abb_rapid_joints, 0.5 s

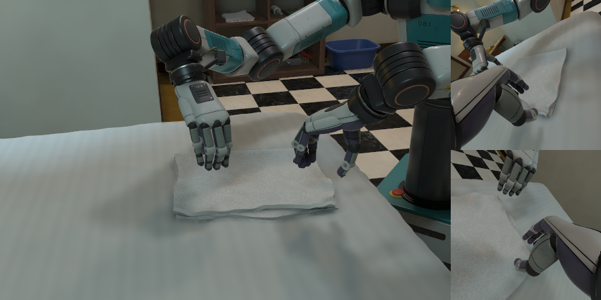R joints 90 27 -29 58 70 -91 -52, 770 -222 93, -1 -4 -100, 41 91 -4, 46, tips 15 17 122, 21 78 123, 4 78 123, -13 79 120, -28 80 107. L joints 111 22 -87 68 120 -63 -56, 696 -33 92, 0 -10 -100, 6 99 -10, 46, tips 15 -17 122, 20 -78 123, 4 -79 123, -13 -78 120, -28 -81 107. Torso joints 38. Camera 1405 294 490, -72 -55 -43, -59 80 -5
T_ROB_R: MoveAbsJ [89.9,27.1,-29.5,57.9,70.2,-91.3,-51.6], vmax, fine, tool0;
T_ROB_R: g_MoveTo 45.8;
T_ROB_R: Set_thumb [14.7,17.1,122.0];
T_ROB_R: Set_index [21.1,77.8,123.2];
T_ROB_R: Set_middle [3.9,78.0,123.2];
T_ROB_R: Set_ring [-12.7,78.7,119.5];
T_ROB_R: Set_little [-27.8,79.7,106.8];
T_ROB_L: MoveAbsJ [110.9,21.9,-86.7,68.0,119.6,-62.5,-55.8], vmax, fine, tool0;
T_ROB_L: g_MoveTo 46.4;
T_ROB_L: Set_thumb [15.2,-16.9,122.2];
T_ROB_L: Set_index [20.5,-78.1,122.8];
T_ROB_L: Set_middle [3.9,-78.6,123.2];
T_ROB_L: Set_ring [-12.8,-78.3,119.6];
T_ROB_L: Set_little [-27.6,-80.6,106.6];
Set_torso [38.1];

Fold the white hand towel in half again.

T_ROB_R: MoveAbsJ [84.4,35.1,-37.1,81.2,88.7,-103.7,-63.5], vmax, fine, tool0;
T_ROB_R: g_MoveTo 45.9;
T_ROB_R: Set_thumb [14.7,17.2,122.5];
T_ROB_R: Set_index [21.1,77.7,123.2];
T_ROB_R: Set_middle [3.7,78.8,123.1];
T_ROB_R: Set_ring [-12.7,78.9,119.9];
T_ROB_R: Set_little [-27.8,79.8,106.5];
T_ROB_L: MoveAbsJ [116.6,29.2,-96.3,83.6,107.0,-44.2,-22.9], vmax, fine, tool0;
T_ROB_L: g_MoveTo 46.1;
T_ROB_L: Set_thumb [15.3,-17.1,122.2];
T_ROB_L: Set_index [20.5,-77.9,122.8];
T_ROB_L: Set_middle [4.0,-78.6,123.2];
T_ROB_L: Set_ring [-12.8,-78.5,119.6];
T_ROB_L: Set_little [-27.5,-80.7,107.1];
